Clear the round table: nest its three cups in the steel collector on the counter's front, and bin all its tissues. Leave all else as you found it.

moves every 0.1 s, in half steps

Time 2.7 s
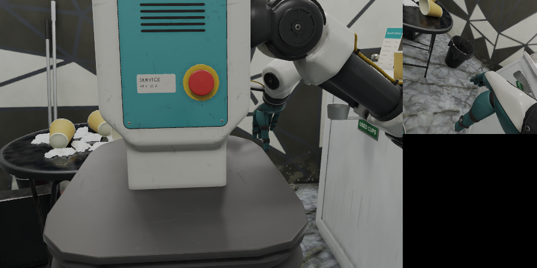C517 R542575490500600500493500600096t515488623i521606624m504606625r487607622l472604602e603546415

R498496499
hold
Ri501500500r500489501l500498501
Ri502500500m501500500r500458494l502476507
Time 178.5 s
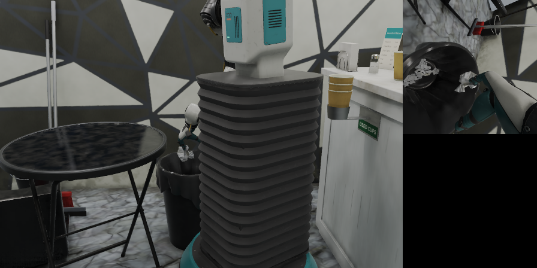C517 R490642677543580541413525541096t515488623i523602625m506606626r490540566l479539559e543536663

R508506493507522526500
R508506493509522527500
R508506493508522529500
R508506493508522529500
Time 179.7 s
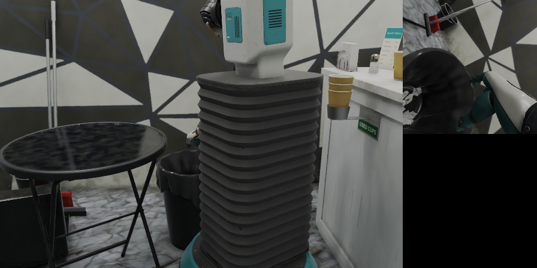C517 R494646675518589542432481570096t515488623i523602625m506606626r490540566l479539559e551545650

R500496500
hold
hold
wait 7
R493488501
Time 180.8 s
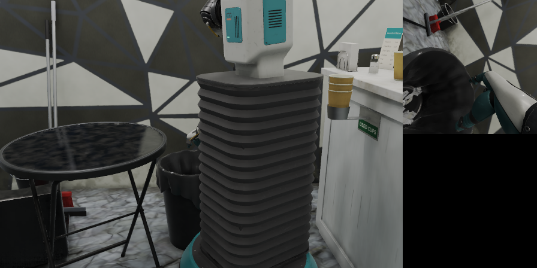C517 R494646675518589542432481570096t515488623i523602625m506606625r490540566l479539559e551545650

R486476502
R475458506
R467444508
R462436510
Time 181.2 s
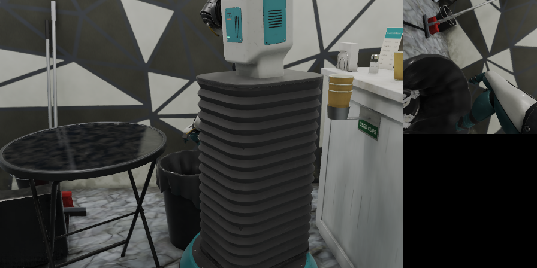C517 R489638676518589542432481570096t515488623i523602625m506606625r490540566l479539559e550541656

R459430511502500501500
R456428512
R457430510
R458432509
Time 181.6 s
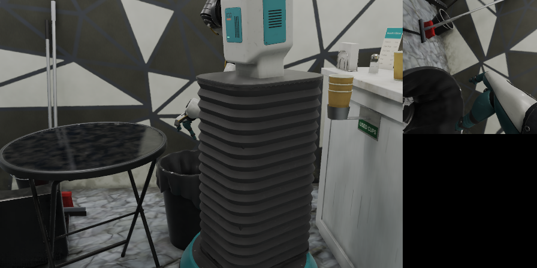C517 R480624679517589542432480570096t515488623i523603625m506606625r490540566l479539559e543531667

R463438509
R472454507
R480468504
R490482502
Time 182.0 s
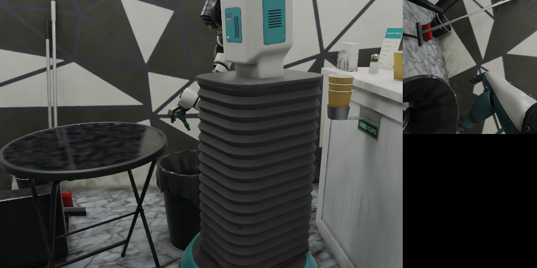C517 R474614681517589542432480570096t515488623i523603625m506606625r490540566l479539559e532521676

hold
hold
hold
hold
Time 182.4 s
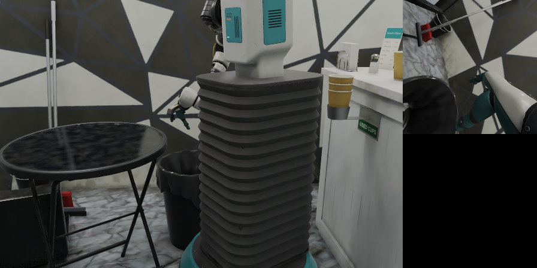C517 R474613681517589542432480570096t515488623i523603625m506606625r490540566l479539559e531520677

hold
hold
hold
hold
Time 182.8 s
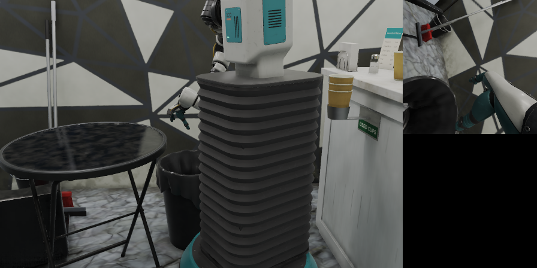C517 R474613681517589542432480570096t515488623i523603625m506606625r490540566l479539559e531520677

done
